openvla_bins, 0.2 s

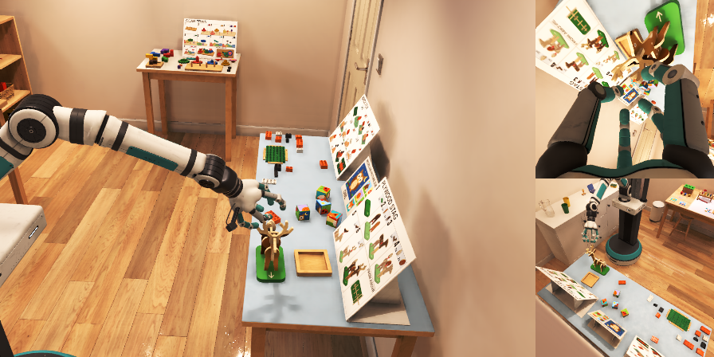R -3 97 1298, 57 46 68, -24 -70 68, 35, tips 0 -16 147, 48 -16 147, 18 25 147, -18 24 147, -48 -16 147. Base. Camera 1048, 5 -85 -52

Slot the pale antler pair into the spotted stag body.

119 116 114 128 128 128 58 128 128 128 128 128 128 128 128 128 128 128 128 128 128 128 128 128 128
